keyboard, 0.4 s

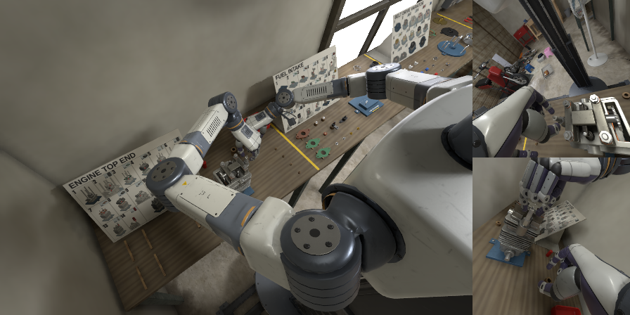R 63 803 600, -19 97 -15, -92 -23 -32, 16, tips 23 25 125, 21 67 126, 7 44 74, -10 40 66, -21 39 60. L 38 724 470, -1 100 0, -87 -1 49, 10, tips 15 -29 125, 15 -65 126, 6 -44 74, -10 -40 66, -21 -39 60. Base. Camera 950, 0 84 54, 100 0 0

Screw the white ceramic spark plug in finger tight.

R> x1 L> a1 f1 q38 x1
